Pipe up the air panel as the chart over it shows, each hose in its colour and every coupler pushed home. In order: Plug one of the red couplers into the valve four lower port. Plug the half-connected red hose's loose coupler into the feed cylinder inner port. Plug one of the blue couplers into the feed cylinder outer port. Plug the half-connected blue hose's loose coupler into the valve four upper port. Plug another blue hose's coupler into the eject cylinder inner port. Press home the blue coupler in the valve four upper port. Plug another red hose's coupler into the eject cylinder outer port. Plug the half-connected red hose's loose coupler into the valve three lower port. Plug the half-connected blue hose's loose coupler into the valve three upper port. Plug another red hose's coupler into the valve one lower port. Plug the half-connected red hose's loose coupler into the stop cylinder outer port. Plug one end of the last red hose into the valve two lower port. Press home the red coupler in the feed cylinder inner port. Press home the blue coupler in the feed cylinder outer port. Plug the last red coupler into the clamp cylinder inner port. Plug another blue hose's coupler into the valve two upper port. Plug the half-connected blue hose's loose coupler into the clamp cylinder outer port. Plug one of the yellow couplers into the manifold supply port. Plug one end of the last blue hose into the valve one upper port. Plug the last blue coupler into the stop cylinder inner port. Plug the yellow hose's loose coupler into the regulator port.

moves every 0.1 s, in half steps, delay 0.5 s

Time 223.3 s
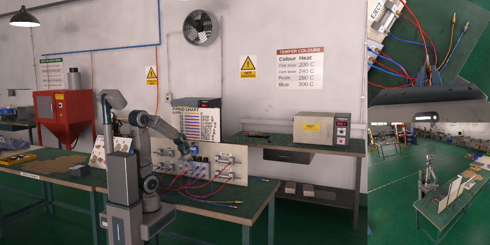C510 R515665731539592506512501401014e437569673

R470520573503464497500
R475526576503462497500
R478532576502462496500
R482542578502464496500
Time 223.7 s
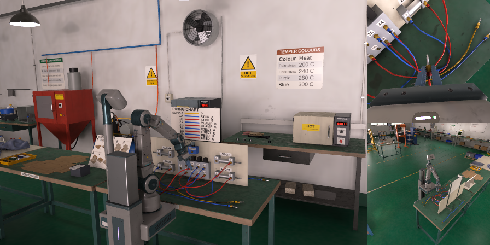C510 R509667745537591516538501407014e440569676

R489552580503466497500
R501562578505472496500
R511566575507478496500
R517564572506482498500
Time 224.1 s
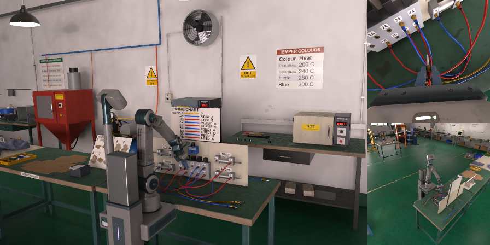C510 R503672760533590527561502421014e446569682

R525556570505486496500
R527542563503492497500
R524528553503496497500
R521514537502498499500
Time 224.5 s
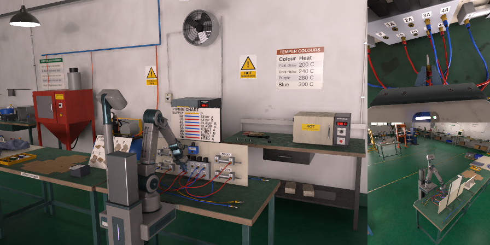C510 R501682776528589536578501438014e456572696

R515508524
R509504511
hold
hold
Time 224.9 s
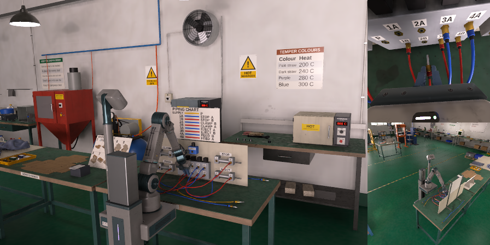C510 R505694791525587542584501446014e465579712

hold
R498502504498500501500
R498504507497498503500
R501504510
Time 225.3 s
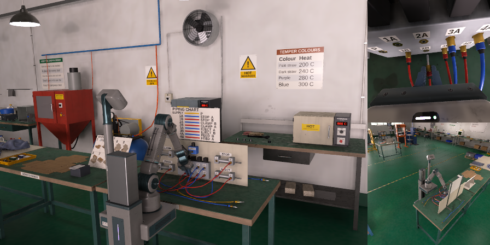C510 R508696797525587542585501447014e468582717

R502502509
R502500506e511504501
R504500505
R505502503
R504502505
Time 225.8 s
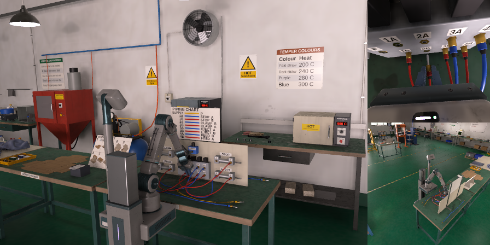C510 R508697797525588542585501448014e470582717

R505500506
R505500506
R504500507
R504498507
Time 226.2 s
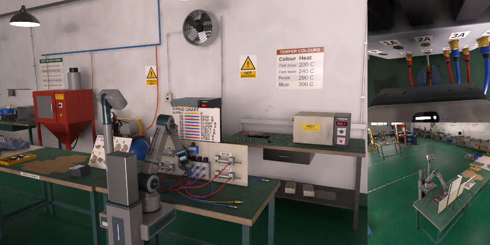C510 R508697799524588541585501448014e472583718

R506498508
R505498506
R504500505
R501500502
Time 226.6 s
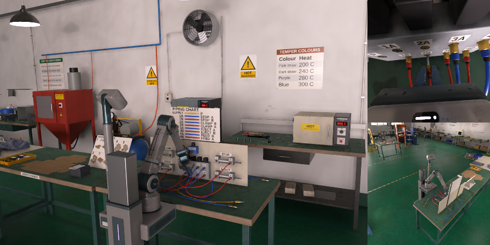C510 R509697800524588541585501448014e473584718

hold
hold
R502500499
hold
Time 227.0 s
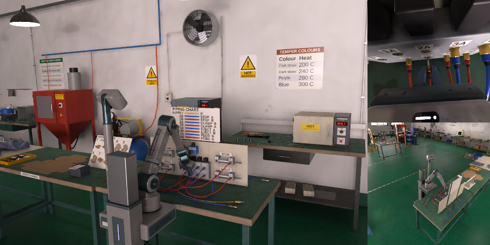C510 R510697802524588541586501448014e474585719

R503500503
R505500506
R506500508
R506500508
R506500510
R506500510
R508500509
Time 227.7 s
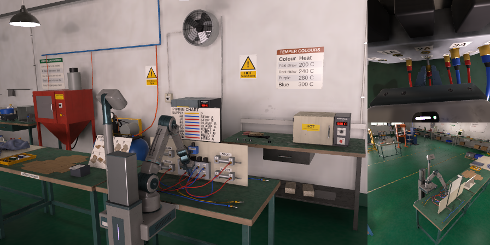C510 R510697802524588541586501448014e474585719

R508500509
R505500509
R506500508
hold
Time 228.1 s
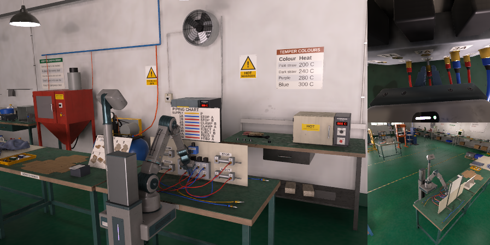C510 R511697803524588541585501448014e475585720

hold
R503500503502500499514
R500500500502500499510
hold
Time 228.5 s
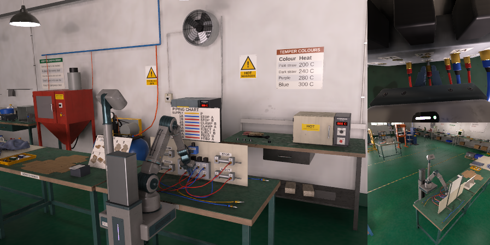C510 R511697804524588541585501448014e476586720

hold
R497500500
hold
hold
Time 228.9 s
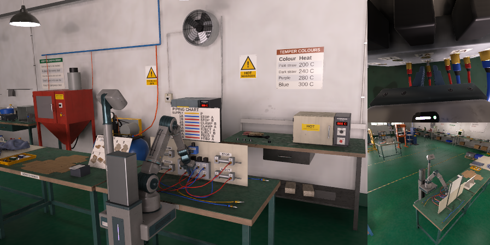C510 R512697804524588541585501448027e476586720

hold
R491502484502498499503
R481504469504496499494
R476504463
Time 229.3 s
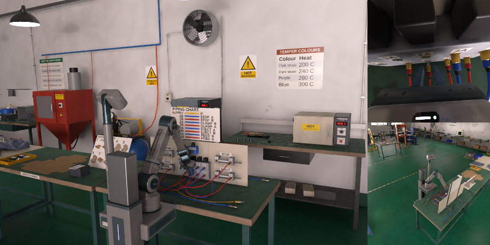C510 R511697804524588541585501448024e475586720

R479504466502498499492
R485506476
R491504486
hold
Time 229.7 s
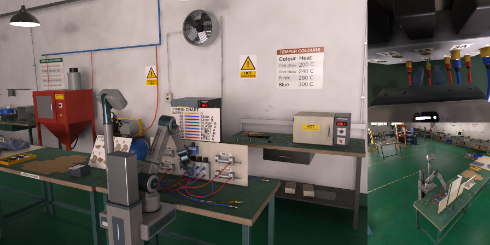C510 R510698801524587542586501449026e474585720

hold
R504500505
R509502511
R510502515
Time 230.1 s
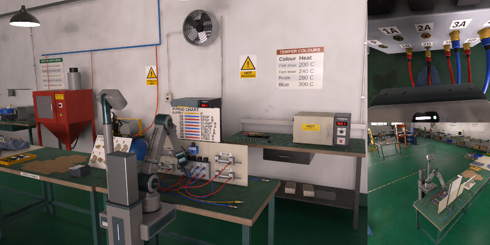C510 R506698795524587544587501450009e469582717

R509500514
R508498512
R509500514
R510500518
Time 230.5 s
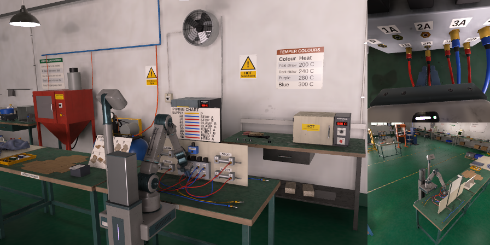C510 R506699796524587544587501450009e469582717

R512500521502502499497
R512500524
R511500522
R510500521
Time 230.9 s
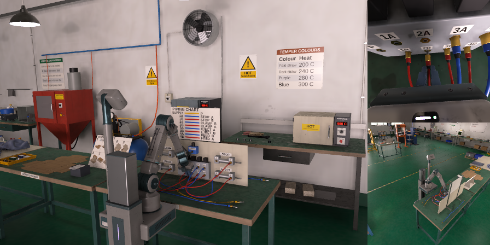C510 R508699798524587543587501450010e471583719

R510500518
hold
hold
R506500510
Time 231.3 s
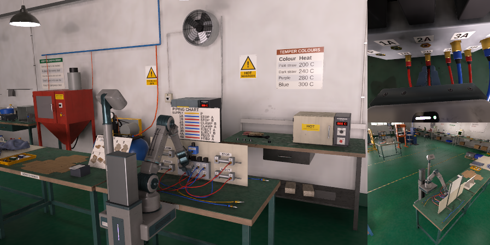C510 R509699800525587542586500449009e472584720

R503500503
R499502496
R495502491
R495502491
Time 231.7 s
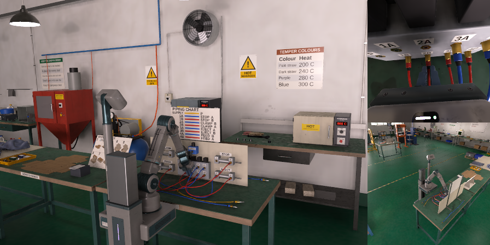C510 R509699800524588542586500449009e473585720

hold
R497500500
hold
R499500498
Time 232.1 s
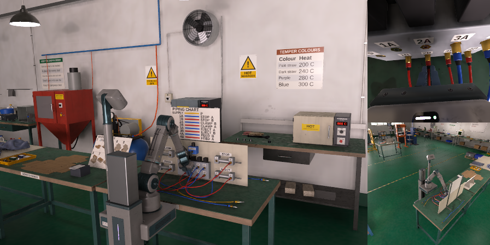C510 R509699800525587543586501449009e472584720

hold
hold
hold
hold
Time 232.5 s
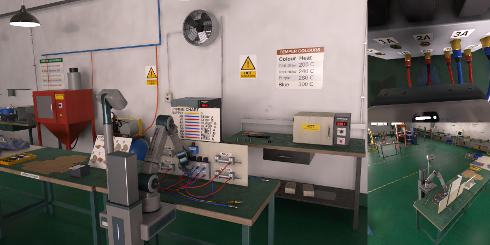C510 R509699799525587543586501449007e470584720

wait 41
R497500497
R496500495
R496500493500498500500
R498498494
hold
hold
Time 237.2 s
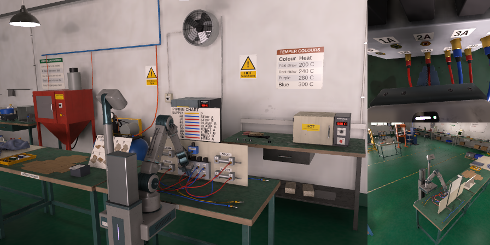C510 R509699799525587543586501449007e470584720

hold
R500498497498500501520
R502496499
hold
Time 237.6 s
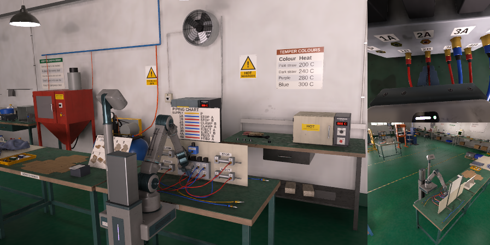C510 R508699799525586544587501450006e470583719

hold
hold
hold
R500488497
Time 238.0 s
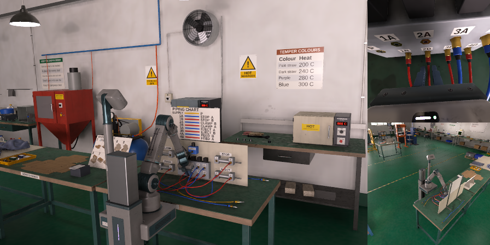C510 R508699798524587543587501450026e470583719

R498474494
R494454490
R487442490
R472430495
R457426502
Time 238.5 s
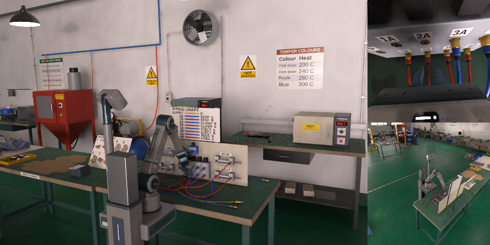C510 R508699798524587543587501450026e471583719

R441432511
R429442515
R420456526500500500500
R418470533
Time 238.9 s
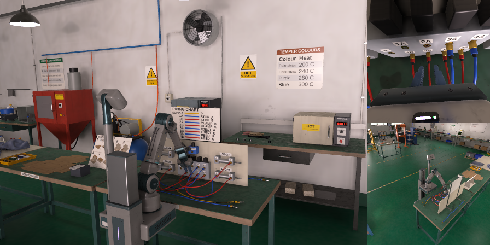C510 R506689797524587543587501450026e470580712

R421490543
R425504550
R434520556e499518551
R443532559
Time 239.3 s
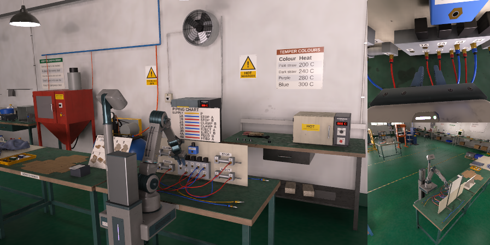C510 R494675799524587544587501450026e462575704

R448544560
R450554555
R464558538
R480556522
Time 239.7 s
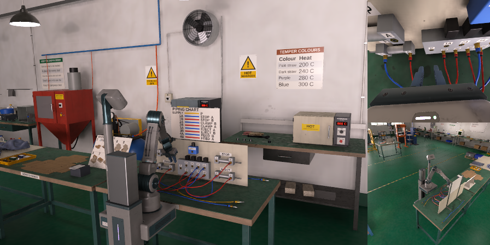C510 R477673808524587543586501450026e457575708

R491540511
R497526505
R500512500
hold
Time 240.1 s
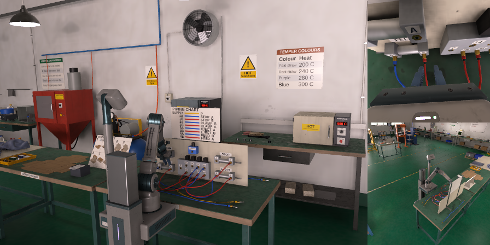C510 R466683820524587543586501450026e456581722

hold
hold
hold
hold
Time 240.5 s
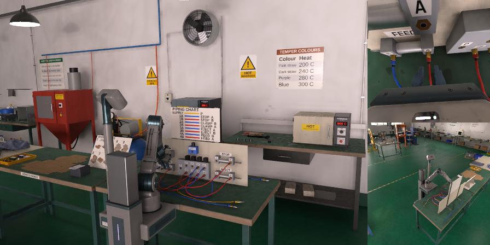C510 R465691822524587543586501450026e454585729

R501500502
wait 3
R502514499500500500503
R502526499500500500490
R503528500
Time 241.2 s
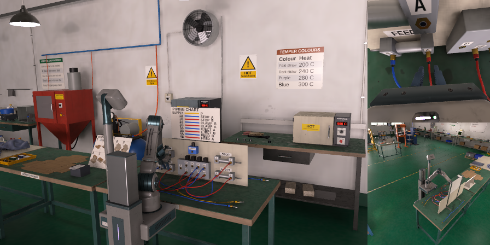C510 R465691822524587543587501450026e454585729

R503520503500500500480
R504514502
hold
R500502500
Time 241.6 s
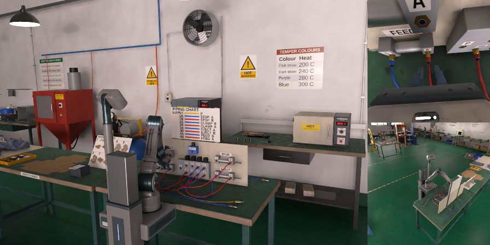C510 R465693822524587543587501450029e454586730

R501500502
R502502506
R506500510
R508502512
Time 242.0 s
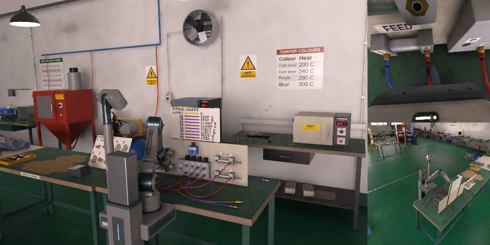C510 R466697823524587543586501450008e453588732

R508502512
R509502514
R510502515
R512500514
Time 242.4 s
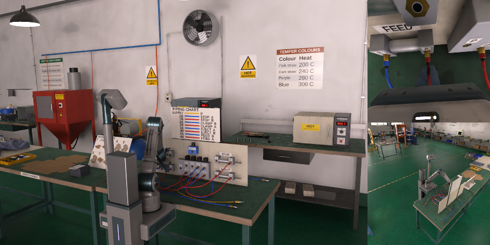C510 R466697823524587543586501450008e453588733

R511500517
hold
R511500517
hold
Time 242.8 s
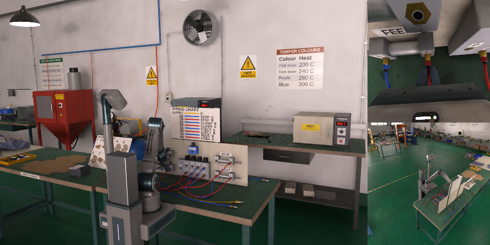C510 R467698825524587543586501450009e454589734

R513500515
R512500514
R508498506
R504498499
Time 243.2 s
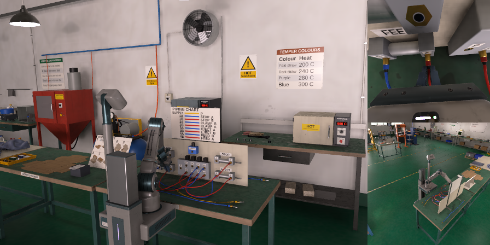C510 R467698825524588542587500450009e455590735

R499498493
R497498487
R497500487
R499500493
hold
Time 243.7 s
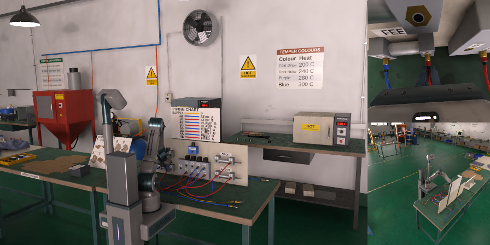C510 R467698825524588542587501450009e455590735

R502500499500502500492
hold
hold
hold
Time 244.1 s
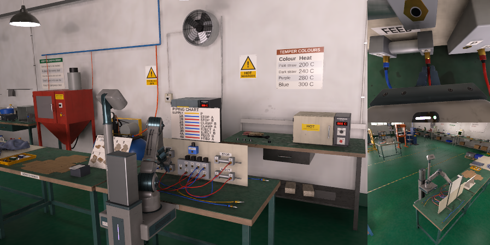C510 R466697824524587543587501450009e454588733

hold
R500498497
R498498494
hold
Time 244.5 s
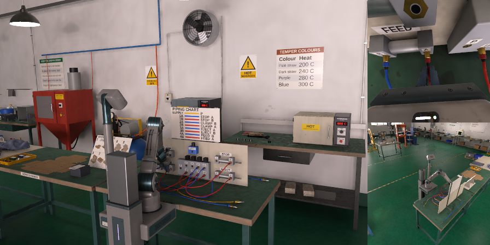C510 R466698823524587543586501449006e453588733

R496500493
hold
R496498495
hold
hold
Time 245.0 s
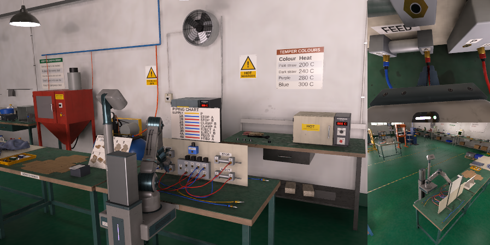C510 R466697823524587543586501449006e453588733

R499498496500498500521
R499498498
hold
hold
hold
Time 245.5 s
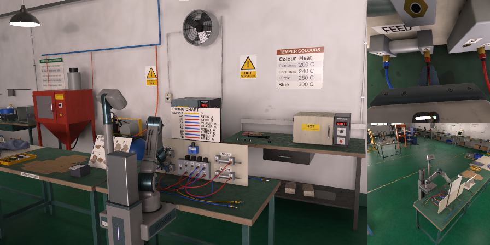C510 R466697823525587544586501449006e453588733

hold
R496482498
R492460496
R482434497
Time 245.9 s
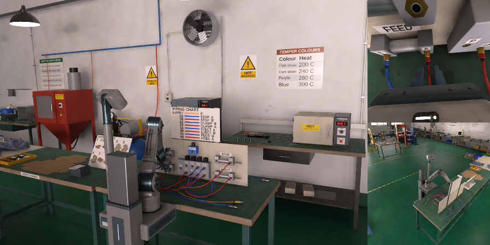C510 R466697823524587544587501450027e453588733

R470426502e503480466
R455438517
R442460531
R433488541
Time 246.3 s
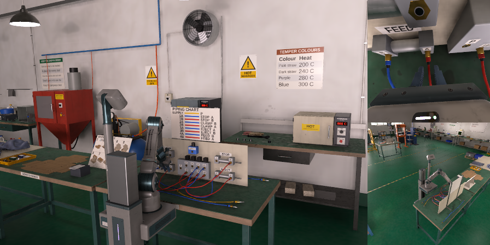C510 R465695823524587544587501450027e453587732

R432510544
R444536542
R457554539
R475552526
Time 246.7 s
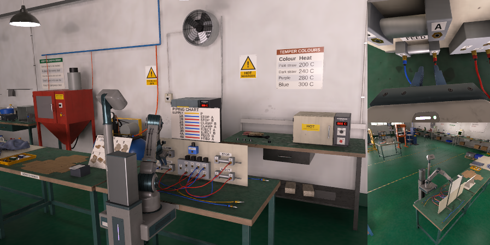C510 R458681825524586544587501450027e453583726

R490538513
R495518504
hold
hold
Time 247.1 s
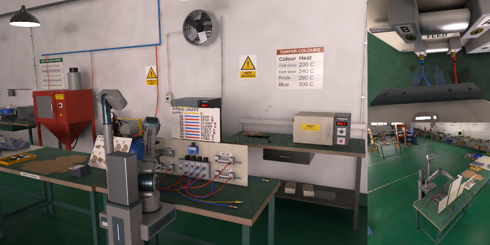C510 R445685834524587543587501450027e448588734

hold
R496508498500500500503
R492518496499502498490
R493522498
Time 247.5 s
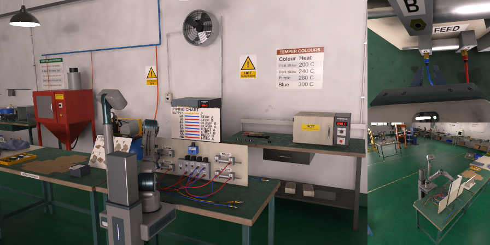C510 R443692836524587544587501450027e445593740

R497520500500500500481
R500514500
R498508501
hold
hold
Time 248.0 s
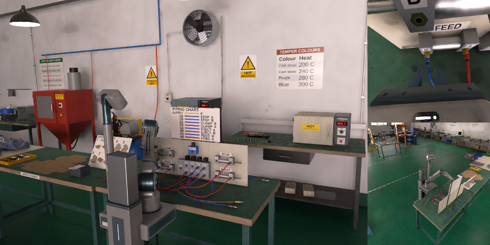C510 R442694836525587543586501450028e444594741

R502500506
R505500509
R508500512
R506500510
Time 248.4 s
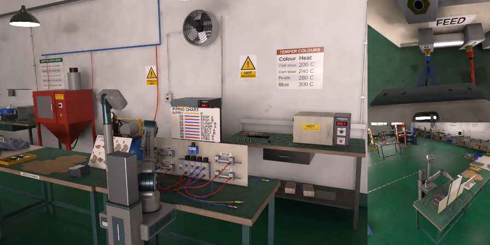C510 R441697836525587543586501450008e443595742

R507500515
R513500518
R515498518e514508507
R517498520
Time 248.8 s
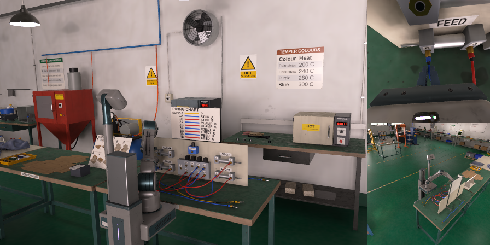C510 R442697837525587543586501450008e444596743

hold
R515500521
R517500520
hold
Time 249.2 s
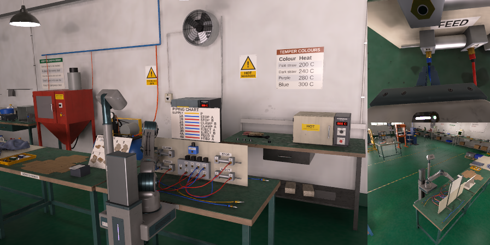C510 R441697838524587542586500450008e444597744

hold
R513500515
R509500508
R504498502
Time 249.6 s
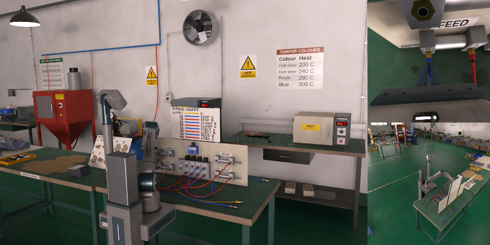C510 R441697838524588541586500450009e446597744

R499498498504500499492
R493502495
R496502495
R496504498
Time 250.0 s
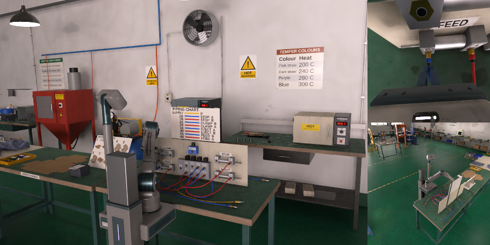C510 R442697838524588542586501449008e446597744

R495502497
R493502495
R494502492
R492502491
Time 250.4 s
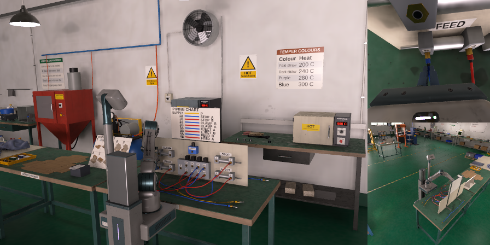C510 R442696838525587544586501449006e445596743

R489502491
hold
hold
R492500491
